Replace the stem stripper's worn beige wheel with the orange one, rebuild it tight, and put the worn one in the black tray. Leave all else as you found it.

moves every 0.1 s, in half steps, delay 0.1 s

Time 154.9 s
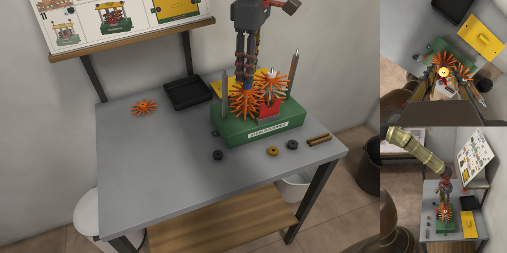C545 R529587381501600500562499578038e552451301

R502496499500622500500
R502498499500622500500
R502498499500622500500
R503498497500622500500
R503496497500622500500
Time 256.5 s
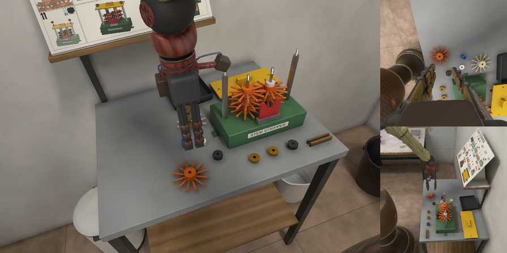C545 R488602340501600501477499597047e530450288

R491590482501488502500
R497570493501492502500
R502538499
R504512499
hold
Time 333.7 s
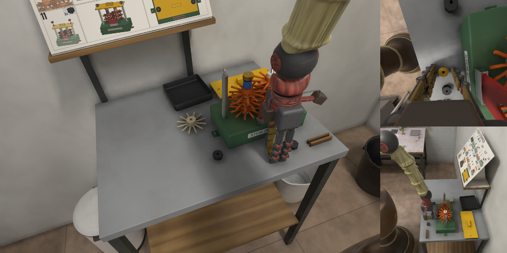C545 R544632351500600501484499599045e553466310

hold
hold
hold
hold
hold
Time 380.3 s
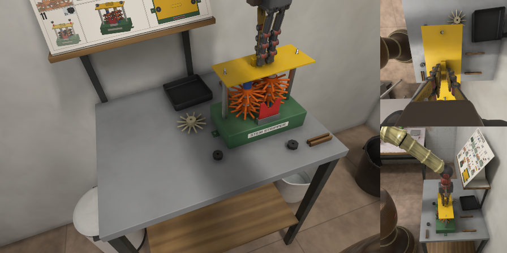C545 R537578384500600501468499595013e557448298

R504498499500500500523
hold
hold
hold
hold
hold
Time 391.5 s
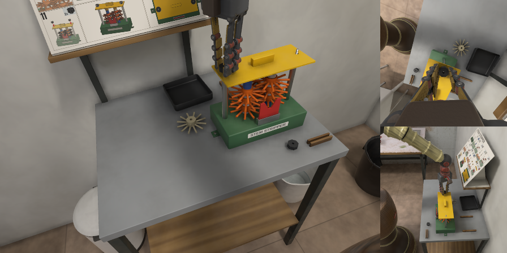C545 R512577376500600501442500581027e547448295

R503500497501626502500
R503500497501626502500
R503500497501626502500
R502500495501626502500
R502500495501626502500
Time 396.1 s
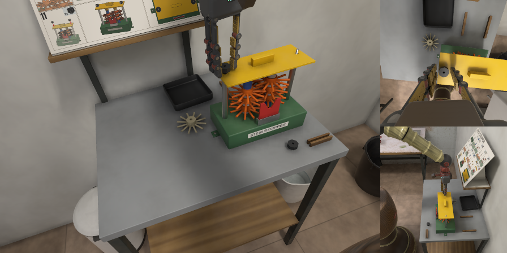C545 R513577375501600500584500555039e547448295

R503496497502382499500
R503496497502382499500
R504496499500382500500
R502498499500382500500
R502498499500382500500
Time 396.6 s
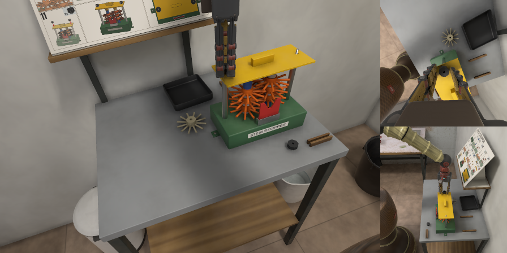C545 R513577376500600501493499600039e547448295

R502496499500380500500
R504494499500380500500
R504494499500382500500
R503496497500382500500
R501496497500408500479
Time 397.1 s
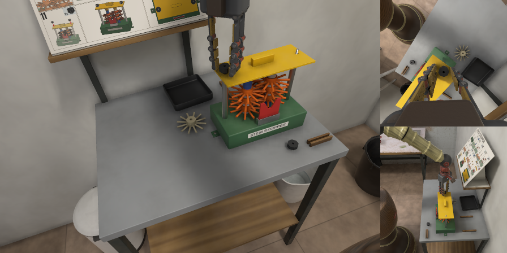C545 R512577376500600501410500543039e547448295

R502496499500452500500
R502496499
hold
hold
hold
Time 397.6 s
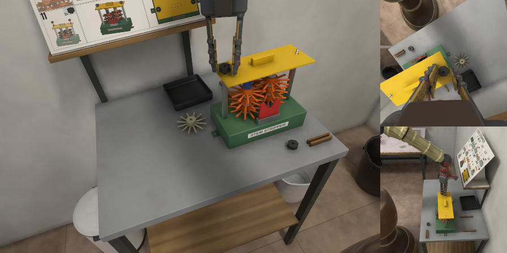C545 R512577376500600500401500513032e547448295

hold
hold
hold
hold
R501496497501524502500
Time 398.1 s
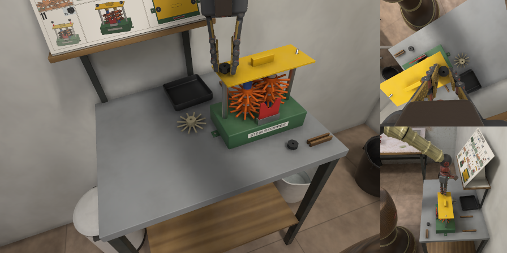C545 R512577376500600500401500513027e547448295

R502498499501570502500
R502498499501606502500
R502498499501618502500
R502498499501618502500
R502498499501618502500
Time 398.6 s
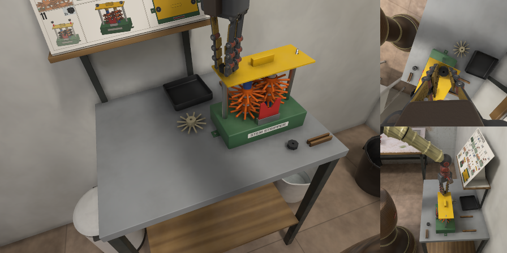C545 R512577376500600501435499576027e547448295

R502498499501618502500
R502498499500618500500
R502498499500618500500
R502498499501620502500
R502498499501620502500
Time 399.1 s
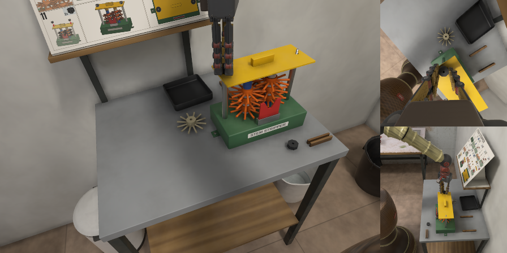C545 R513577376501600500534499594027e547448295

R502498499501618502500
R502498499501618502500
R502498499500618500500
R501498497500620500500
R504498499501620502500
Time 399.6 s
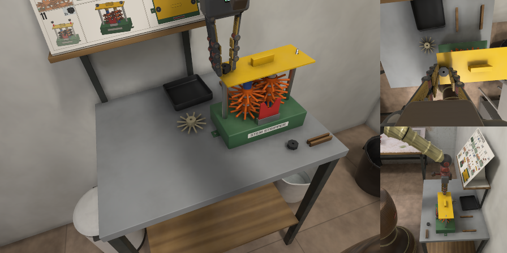C545 R514577375501600500599499517027e547448295

R504498499501618502500
R502498499500618500500
R502498499500618500500
R501498497502618499500
R501498497500618500500
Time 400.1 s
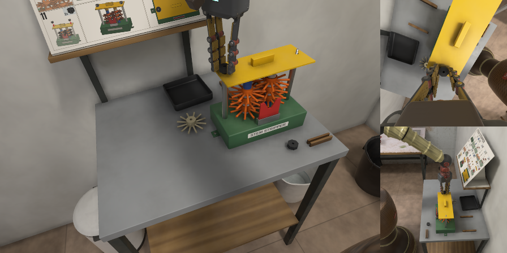C545 R513577374500600499563499422027e547448295

R501498497500620500500
R501498497500620500500
R501498497500618500500
R501498497500618500500
R501498497501618502500
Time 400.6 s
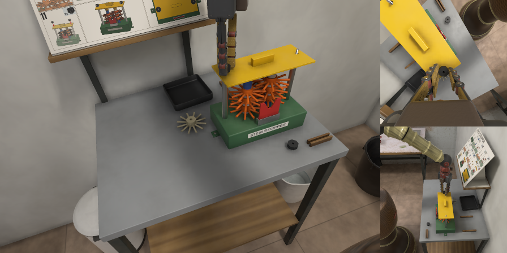C545 R512577375500600499463499407027e547448295

R501498497501594502514
R501498497500550500512
hold
hold
hold
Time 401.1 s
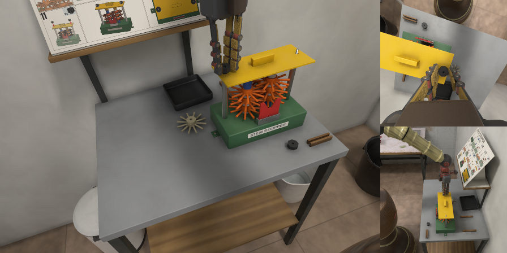C545 R512577375500600500421500439032e547448295

hold
hold
R504496499
hold
hold
R502496499500452500500
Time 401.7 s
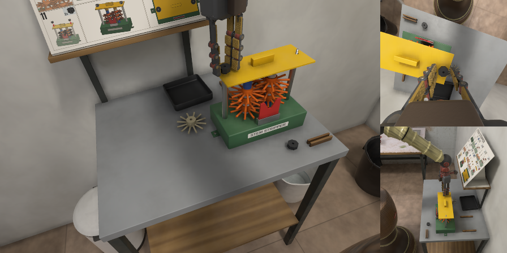C545 R512577375499600500421499439039e547448295

R504496499500406500500
R503496497500384500500
R503496497500382500500
R504496499500380500500
R504496499500382500500
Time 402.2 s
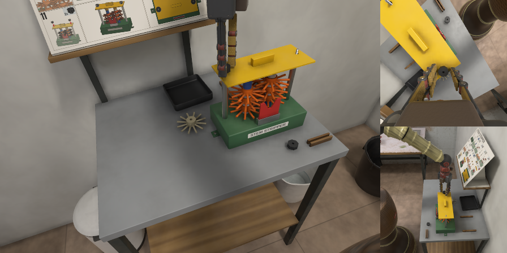C545 R512577374500600500482500402039e547448295

R502498499500382500500
R502498499500382500500
R502498499500382500500
R501496497500382500500
R503496497500382500500
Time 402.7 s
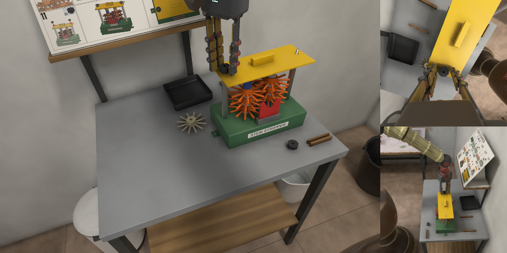C545 R513577375501600500577499436039e547448295

R504496499500380500500
R504498499500380500500
R502498499500382500500
R502498499500382500500
R502496499500382500500
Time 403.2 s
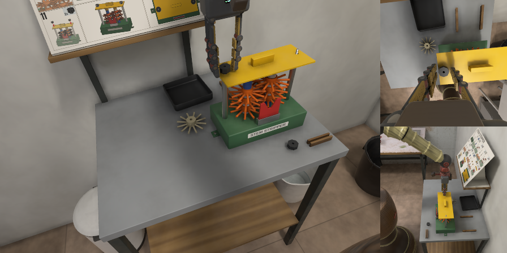C545 R514577375501600500593499536039e547448295

R503496497500382500500
R503496497500382500500
R504496499500382500500
R504496499500382500500
R504496499502382499500
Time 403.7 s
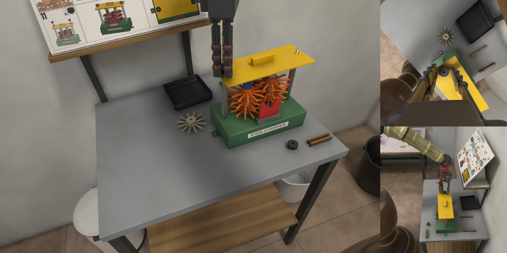C545 R513577376500600500514500599039e547448295

R502496499502382499500
R501496497500382500500
R502498499500380500500
R502498499500380500500
R502498499500390500479
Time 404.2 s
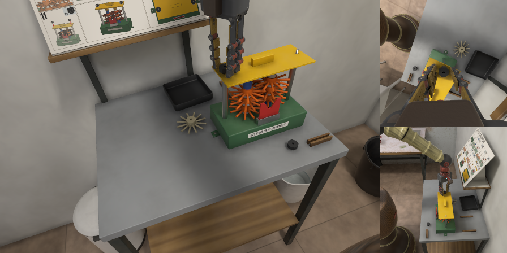C545 R512577376500600501421499561039e547448295

R503496497500430500500
R503496497500472500500
hold
hold
hold
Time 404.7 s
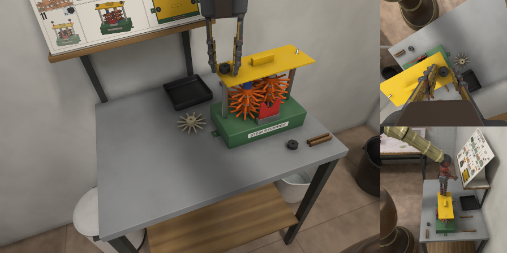C545 R512577375500600500401500513036e547448295

hold
hold
hold
hold
R502498499501508502500
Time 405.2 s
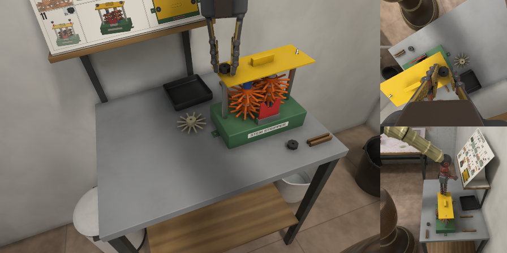C545 R512577375500600500401500513027e547448295

R502496499501546502500
R502496499501590502500
R502496499501614502500
R501498497500618500500
R501496497501618502500
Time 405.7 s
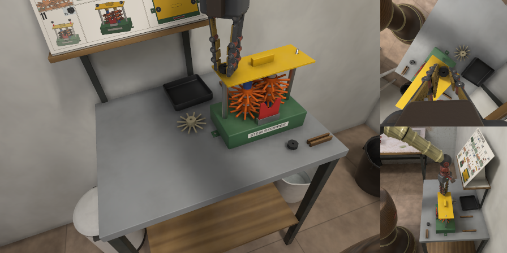C545 R512577376500600501421500561027e547448295

R501496497501618502500
R502496499501618502500
R502496499501620502500
R504496499501620502500
R504496499501618502500
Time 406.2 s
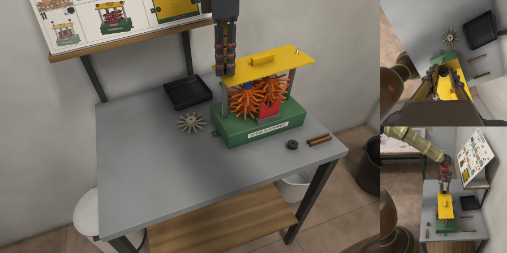C545 R513577376501600501514499599027e547448295

R503496497501618502500
R503496497500618500500
R503496497500620500500
R503496497500620500500
R503496497500618500500
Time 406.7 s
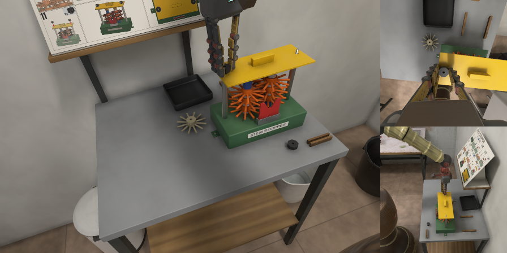C545 R514577375501600500593499537027e547448295

R503496497500618500500
R501496497500618500500
R501496497500618500500
R501496497500618500500
R502496499500620500500
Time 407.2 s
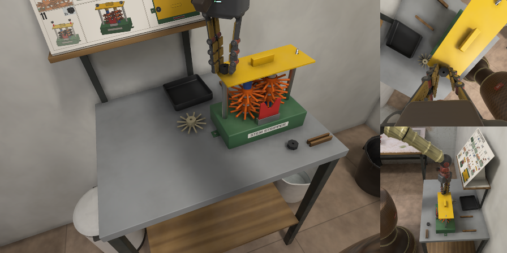C545 R513577375500600499578499437027e547448295

R502496499500620500500
R502496499500618500500
R502496499500618500500
R502496499500618500500
R502496499500618500500
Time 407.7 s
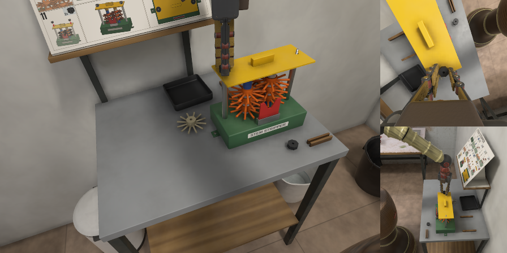C545 R512577374500600499483499401027e547448295

R502496499500612500515
R502496499500572500512
R502496499500528500500
hold
R503496497500500500500
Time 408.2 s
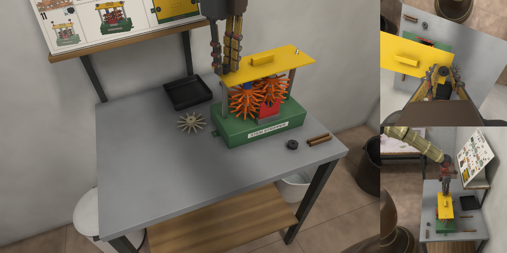C545 R512577375499600500421499439032e547448295

hold
hold
hold
hold
R504498499500454500500
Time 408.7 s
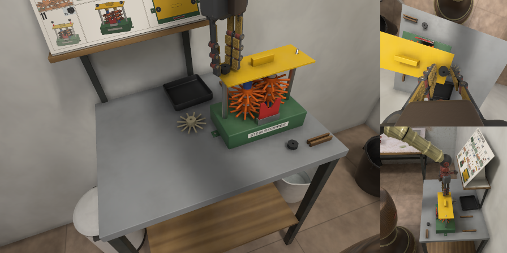C545 R512577375500600500421499439039e547448295

R504498499500406500500
R502498499500382500500
R501498497501382502500
R501498497501382502500
R504496499500382500500
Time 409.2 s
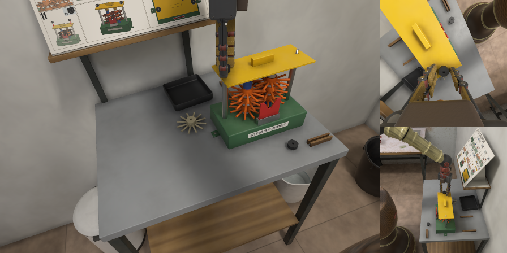C545 R512577374499600500493500400039e547448295

R504496499500382500500
R502496499500382500500
R501498497500382500500
R501498497502380499500
R503498497500380500500
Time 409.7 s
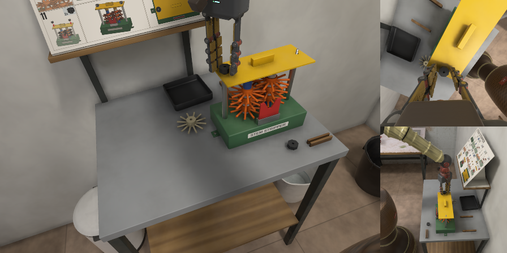C545 R513577375500600500583500445039e547448295

R504496499500382500500
R504498500500382500500
R502498499500382500500
R502498499500382500500
R502496499500382500500
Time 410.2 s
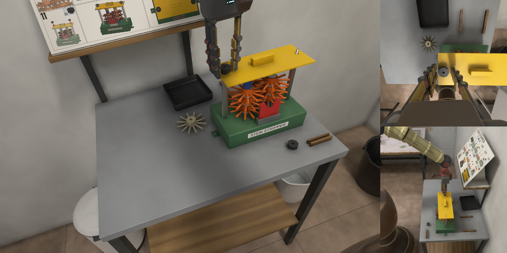C545 R513578375501600500589500546039e547448295

R504496499500382500500
R504496499502382499500
R504496499502382499500
R501496497500382500500
R501496497500380500500
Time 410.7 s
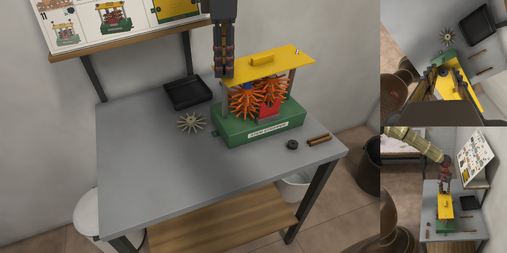C545 R513577376501600501504499600039e547448295

R502498499500380500500
R504498499500382500500
R503496497500382500500
R503496497500382500500
R503496497500390500479
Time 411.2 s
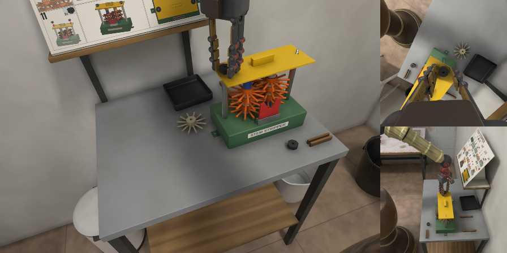C545 R512577376500600501415499552039e547448295

R504498499500428500500
hold
hold
R501496497
hold
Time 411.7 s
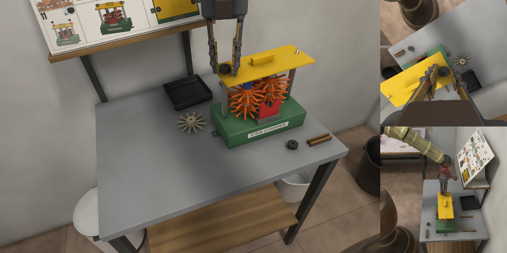C545 R512578376500600500401500513029e547448295

hold
hold
hold
hold
R501496497501508502500
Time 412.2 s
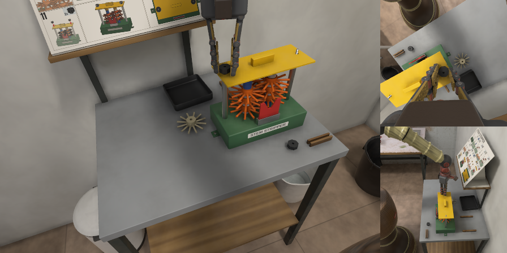C545 R512578376500600500401500513027e547448295

R501496497501546502500
R501496497501590502500
R501496497501614502500
R501496497501620502500
R501496497501620502500
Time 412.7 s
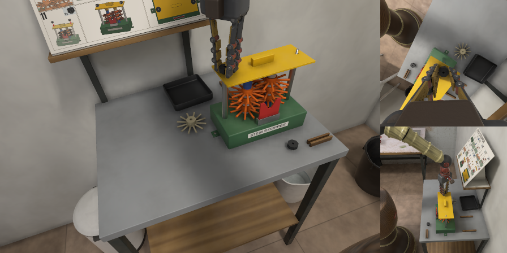C545 R512578376500600501427500568027e547448295

R501496497501620502500
R501496497501620502500
R501496497501620502500
R501496497501620502500
R499496498501620502500
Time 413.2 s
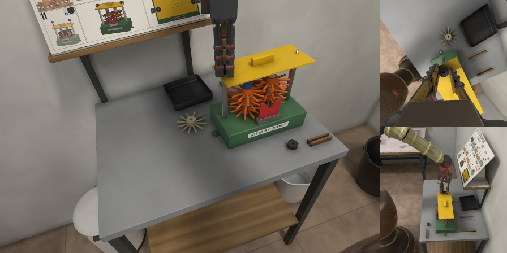C545 R513578376500600500524500597027e547448295

R499496498500620500500
R501496497500620500500
R502496499500620500500
R502496499500620500500
R502496499502620499500
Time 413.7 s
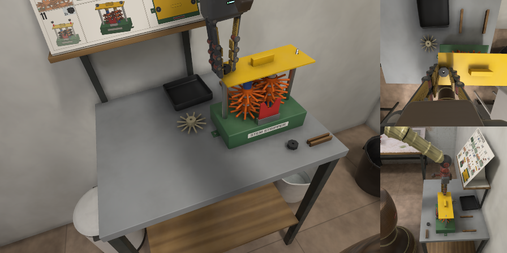C545 R514578375501600500596500527027e547448295

R502496499500618500500
R502496499500618500500
R501496497500618500500
R501496497500620500500
R501496497500620500500
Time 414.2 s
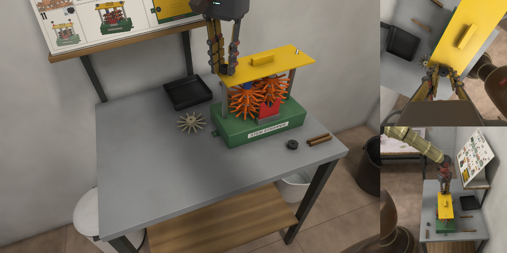C545 R513578374500600499571500429027e547448295

R502496499500618500500
R502496499500618500500
R501496497500618500500
R501494497500618500500
R501496497500620500500
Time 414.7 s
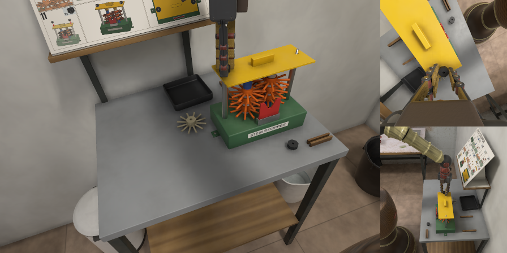C545 R512578374500600500473500404027e547448295

R501496497500612500515
R501496497500572500512
R501496497500528500500
hold
R504496499
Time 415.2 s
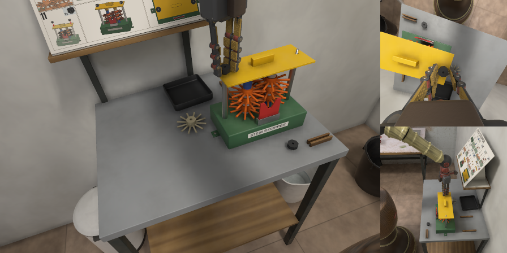C545 R512578375500600500421500439035e546448295

hold
hold
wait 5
R503496497
hold
hold
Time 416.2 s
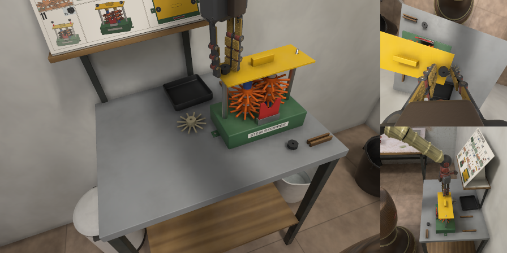C545 R512578375500600500421500439039e547448295

hold
R504496499500454500500
R504496499500406500500
R504496499500382500500
R502498499500380500500
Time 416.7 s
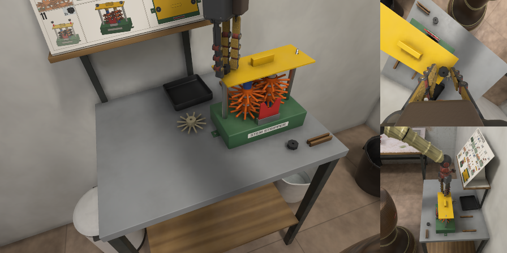C545 R512578374500600500453500412039e547448295

R501498497500380500500
R501496497500380500500
R504496499500380500500
R504496499500380500500
R504498499500380500500
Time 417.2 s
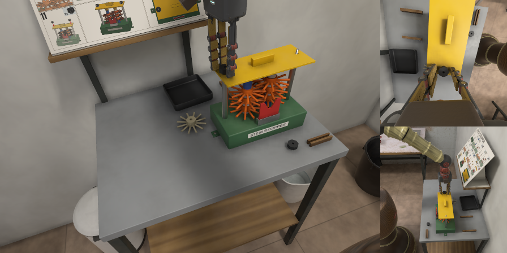C545 R513578374500600500555500416039e547448295

R503496497500380500500
R503496497500380500500
R504496499500380500500
R502496499500380500500
R502496499500380500500
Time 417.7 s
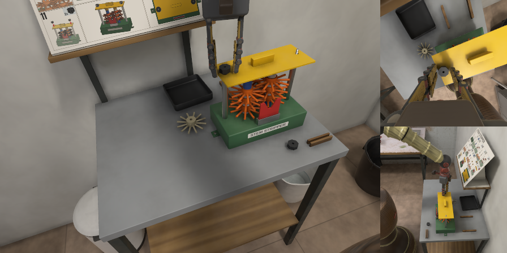C545 R514578375500600500600500508039e547448295

R502496499500380500500
R504498499500380500500
R502498499500380500500
R502498499502380499500
R502496499502380499500
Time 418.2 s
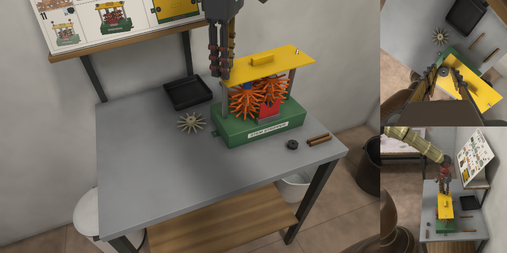C545 R513578376500600500540500591039e547448295

R503496497500380500500
R503496497500380500500
R504498499500388500479
R502496499500428500500
R502496499500470500500
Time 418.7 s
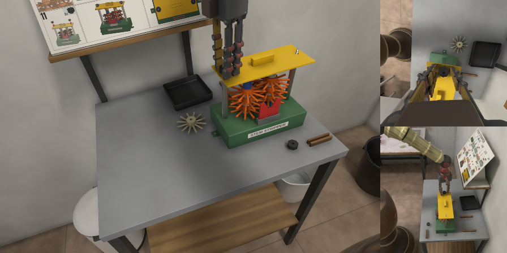C545 R513578376500600501443499582039e547448295

hold
hold
hold
hold
hold
hold
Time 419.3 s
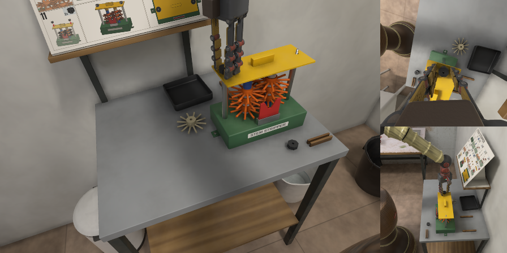C545 R513578376500600501439499579036e547448295

hold
hold
hold
hold
hold
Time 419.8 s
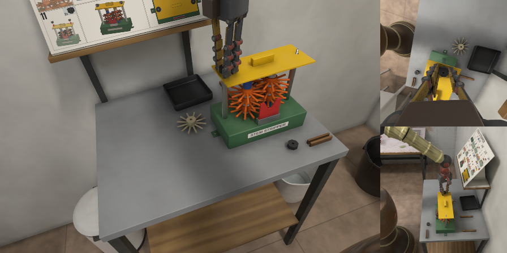C545 R513578376500600501439499579027e547448295

R503496497500508500500
R503496497500548500500
R503496497500592500500
R503496497500616500500
R503496497500622500500
